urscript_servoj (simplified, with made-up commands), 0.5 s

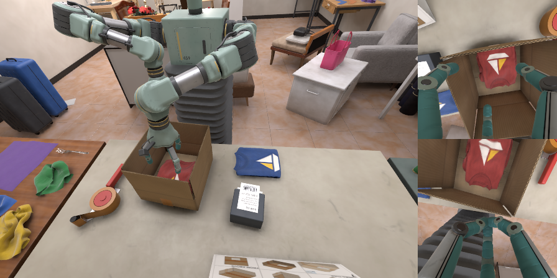R joints 116 24 -112 131 -109 78 6, 377 -71 1091, 13 5 -99, -24 -97 -8, 0, tips 0 -4 146, 5 4 147, -5 4 146. L joints 101 8 -110 65 -101 89 -42, 612 35 1065, 7 -3 -100, 35 -94 5, 110, tips 0 63 147, 55 -32 147, -55 -31 147. Torso joints 466. Base. Camera 965 300 1561, -67 -21 -71, -23 97 -7
right: servoj([2.0171, 0.4223, -1.9543, 2.2861, -1.9084, 1.3615, 0.0975])
right: rq_move(255)
right: set_thumb([0.000, -0.004, 0.146])
right: set_index([0.005, 0.004, 0.147])
right: set_middle([-0.005, 0.004, 0.146])
left: servoj([1.7634, 0.1446, -1.9236, 1.1302, -1.7546, 1.5501, -0.7404])
left: rq_move(57)
left: set_thumb([0.000, 0.063, 0.147])
left: set_index([0.055, -0.032, 0.147])
left: set_middle([-0.055, -0.031, 0.147])
set_torso([0.466])
set_base([0.000, 0.000, 0.0000])

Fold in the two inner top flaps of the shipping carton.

right: servoj([1.9679, 0.3497, -1.9230, 2.3183, -1.9455, 1.3719, 0.2873])
right: rq_move(184)
right: set_thumb([0.000, 0.022, 0.127])
right: set_index([-0.027, -0.016, 0.116])
right: set_middle([0.026, -0.015, 0.117])
left: servoj([1.7474, 0.1336, -1.9178, 1.0915, -1.7879, 1.5499, -0.3474])
left: set_index([0.054, -0.032, 0.147])
left: set_middle([-0.055, -0.032, 0.147])
set_base([0.000, 0.000, -0.0001])
